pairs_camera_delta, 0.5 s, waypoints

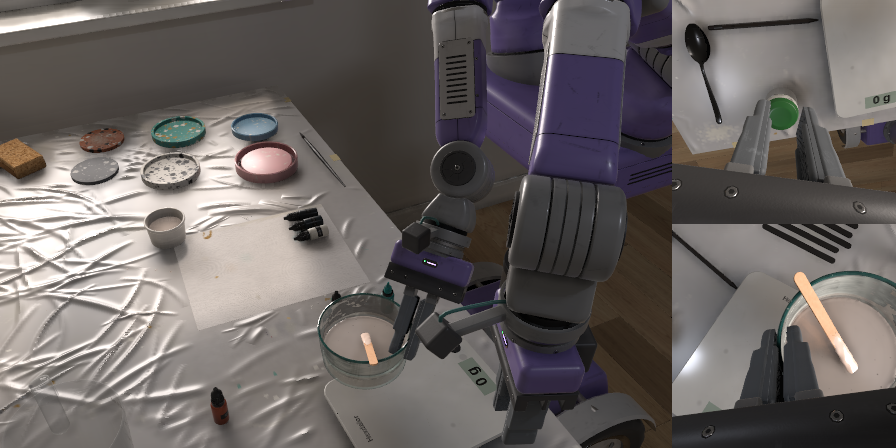R 84 150 776, -32 95 2, -91 -31 28, 8. L 166 178 590, 1 79 62, -2 -62 79, 26. Camera 704, -1 -79 -62

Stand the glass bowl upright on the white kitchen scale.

R: position x=+61 y=+48 z=-22 rotation rx=+0.7 ry=-0.7 rz=+0.1 grip=-8 | L: position x=+0 y=+0 z=+0
